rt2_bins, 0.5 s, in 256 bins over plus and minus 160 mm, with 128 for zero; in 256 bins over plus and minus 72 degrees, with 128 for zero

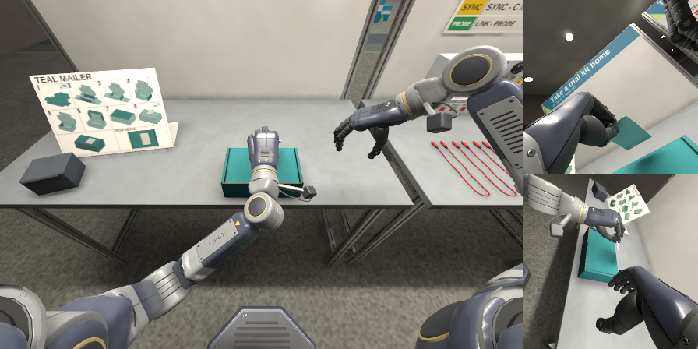R 489 -246 1067, 5 -6 -100, 46 89 -3, 63, tips 15 8 125, 21 86 125, 4 86 125, -13 87 122, -27 89 109. L 554 -23 1047, 88 0 -47, -47 0 -88, 0, tips 16 -40 124, 21 -51 126, 3 -52 126, -12 -47 121, -28 -49 109. Base. Head 0 49. Camera 112 -3 1401, 66 0 -75, 0 -100 0

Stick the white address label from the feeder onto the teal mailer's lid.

0 193 202 107 111 145 167 86 128 128 128 128 128 128 128 128 128 128 128 128 128 128 128 115 128 100 128 129 128 255 128 126 128 128 128 128 128 128 128 128 128 128 128 128 128 128 128 128 128 128
